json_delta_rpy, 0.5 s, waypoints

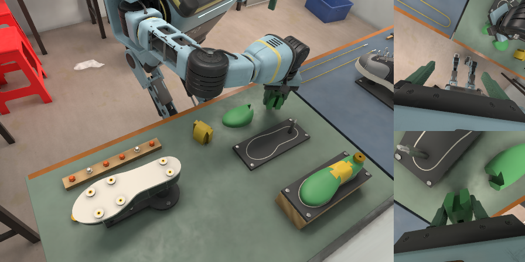R 483 -1 54, 0 0 -100, -71 -70 0, 48. L 342 129 322, 0 0 -100, 0 -100 0, 110. Base. Camera 735 -699 738, -40 47 -79, 72 70 5

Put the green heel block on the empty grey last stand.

{"right": {"position": {"x": 79.1, "y": -41.5, "z": 54.1}, "rotation": {"roll": -0.1, "pitch": -0.3, "yaw": -46.6}, "grip": 0.40}, "left": {"position": {"x": 0.1, "y": -0.2, "z": -0.1}}, "base": {"forward": -0.2, "left": -0.4, "turn_left": 0.0}}
